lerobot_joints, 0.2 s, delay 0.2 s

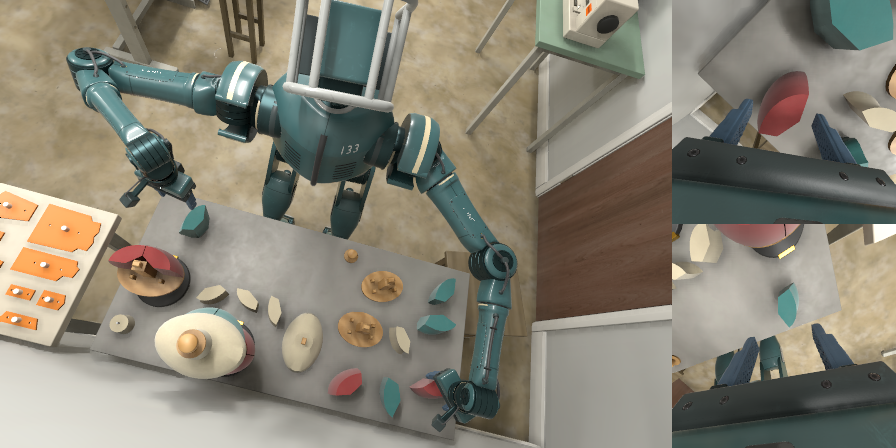R joints 107 85 -87 138 -74 102 -116, 280 -309 994, 0 0 -100, -16 -99 0, 68. L joints 81 51 -87 52 88 -83 -49, 558 472 842, 0 0 -100, -76 -65 0, 76. Torso joints 344. Base. Camera 567 34 1835, -37 5 -93, -23 96 15
{"right_j1.pos": 107.2, "right_j2.pos": 85.0, "right_j3.pos": -87.2, "right_j4.pos": 137.8, "right_j5.pos": -74.2, "right_j6.pos": 102.0, "right_j7.pos": -116.1, "right_grip.pos": 62, "left_j1.pos": 80.9, "left_j2.pos": 50.7, "left_j3.pos": -87.3, "left_j4.pos": 51.6, "left_j5.pos": 88.1, "left_j6.pos": -82.8, "left_j7.pos": -48.9, "left_grip.pos": 69, "t1.pos": 344.2, "forward.pos": 0.0, "left.pos": 0.0, "turn_left.pos": 0.0}

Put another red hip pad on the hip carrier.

{"right_j1.pos": 107.2, "right_j2.pos": 85.0, "right_j3.pos": -87.2, "right_j4.pos": 137.8, "right_j5.pos": -74.2, "right_j6.pos": 102.0, "right_j7.pos": -116.1, "right_grip.pos": 62, "left_j1.pos": 79.1, "left_j2.pos": 50.1, "left_j3.pos": -87.1, "left_j4.pos": 50.3, "left_j5.pos": 88.0, "left_j6.pos": -81.1, "left_j7.pos": -49.6, "left_grip.pos": 69, "t1.pos": 344.2, "forward.pos": -0.1, "left.pos": 0.1, "turn_left.pos": 0.0}
